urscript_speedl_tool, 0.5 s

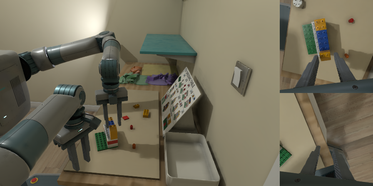R -197 486 440, 0 100 0, -55 0 -83, 36. L -113 467 643, 0 100 -1, 95 0 32, 44. Base. Camera 1384, 1 44 90, 100 -2 0

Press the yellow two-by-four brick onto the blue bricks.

speedl(in_tool([0.000, 0.000, 0.000, 0.00, 0.00, 0.00]), a=5) # right
rq_move(184) # right
speedl(in_tool([0.154, 0.178, -0.018, 0.01, 0.00, 0.34]), a=5) # left
rq_move(152) # left
set_base([0.000, 0.000, 0.000])
